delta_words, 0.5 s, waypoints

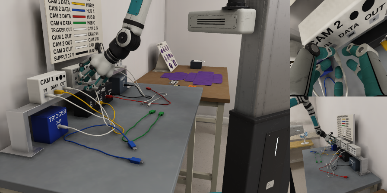R -239 232 973, -71 67 21, 64 74 -19, 35, tips 0 -25 146, 23 -8 146, 15 21 147, -15 21 147, -23 -8 146. Base. Camera 401, 0 29 96, 100 0 0

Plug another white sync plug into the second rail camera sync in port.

R right 4 up 1 near 2 tipaway 0 close 4t500503500i497501500m498497500r502497500l503501500 B500500500
